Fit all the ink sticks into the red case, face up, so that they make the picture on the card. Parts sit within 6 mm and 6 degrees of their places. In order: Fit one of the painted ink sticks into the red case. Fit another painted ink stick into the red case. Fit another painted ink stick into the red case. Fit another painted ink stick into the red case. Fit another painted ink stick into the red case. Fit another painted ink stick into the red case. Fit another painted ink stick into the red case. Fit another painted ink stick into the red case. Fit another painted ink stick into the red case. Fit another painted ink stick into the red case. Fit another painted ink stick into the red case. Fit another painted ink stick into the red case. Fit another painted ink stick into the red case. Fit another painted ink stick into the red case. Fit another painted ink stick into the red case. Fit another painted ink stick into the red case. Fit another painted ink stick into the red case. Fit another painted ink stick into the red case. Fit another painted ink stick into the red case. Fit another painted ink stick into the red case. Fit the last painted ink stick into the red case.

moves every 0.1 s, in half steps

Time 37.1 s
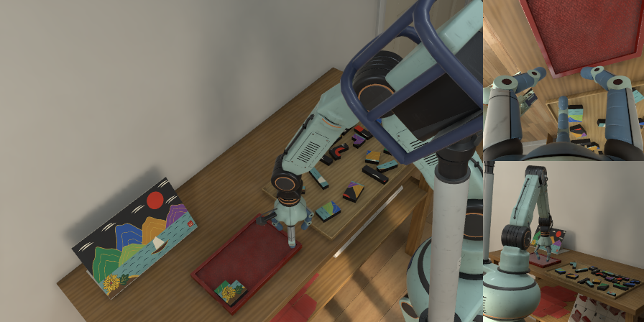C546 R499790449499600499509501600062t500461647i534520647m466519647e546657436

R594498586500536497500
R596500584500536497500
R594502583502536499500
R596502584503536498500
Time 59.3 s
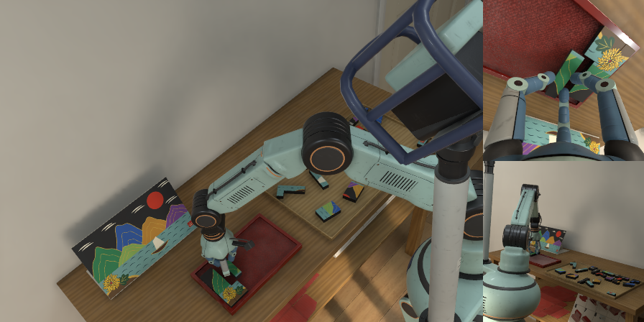C546 R448795428501600499428500430026t500476647i517511646m485510646e519683426

R501512502
R500514500
R500512500
R500510500
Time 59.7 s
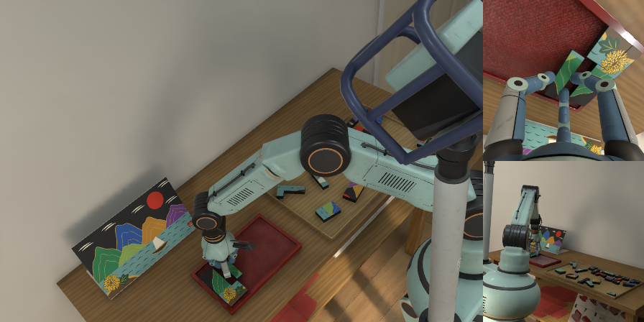C546 R448797428501600499428500430026t500476647i517511646m485510646e518685426

R500510500
R500508500
hold
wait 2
R497500500
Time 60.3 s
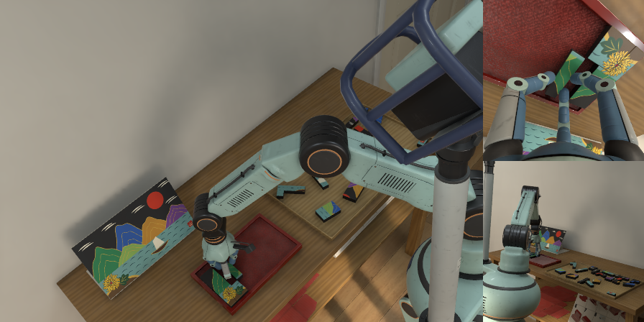C546 R448799428501600499428500430026t500476647i517511646m485510646e518685426

hold
R500502500
hold
Rt500502499i500498499m500498499
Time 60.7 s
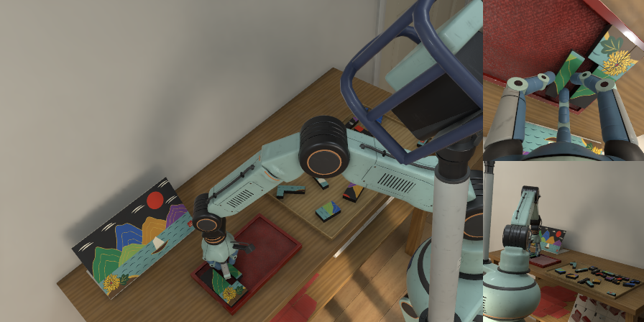C546 R448799428501600499428500430026t500476647i517511646m485510646e517686426

R500500500t500501500i500499500m500499500
Rt500499500i501501500m499501500
Rt500497500i503502500m497502500
Rt500495500i505503500m495503500
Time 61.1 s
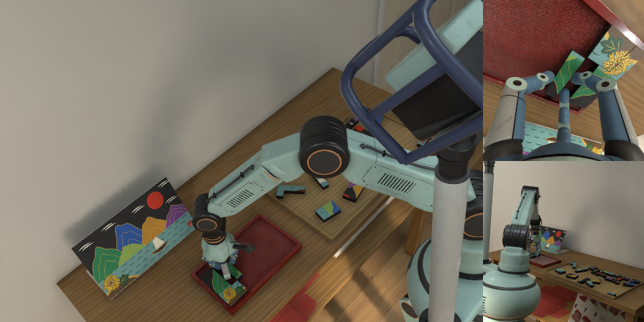C546 R448799428501600499428500430030t500474647i518512646m483511646e517686426

Rt500493500i508503500m491504500
Rt500497499i506502500
hold
R500500500498498501500t500502500
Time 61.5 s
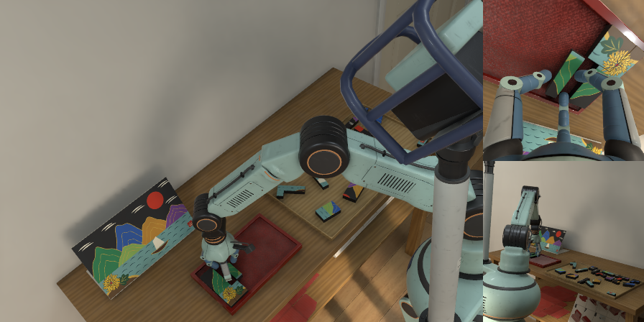C546 R448799428501600499428500430043t500470646i525514646m475515647e517686426

R503496500491498511500m499500500
R505492504482500520500
R506488505478502525500
R505490504478500525500
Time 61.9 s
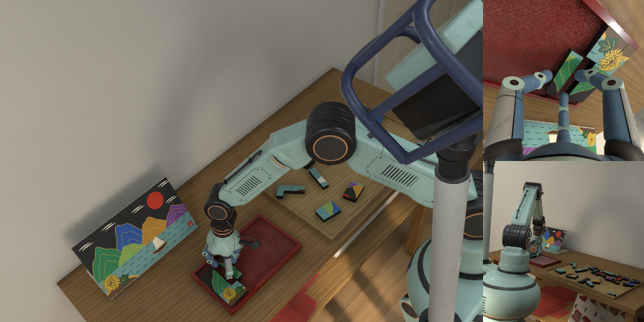C546 R448797428486598486430480432042t500471647i525514646m475515647e522680430

R509494499487500516500
R511498492
R501500487
R490500485
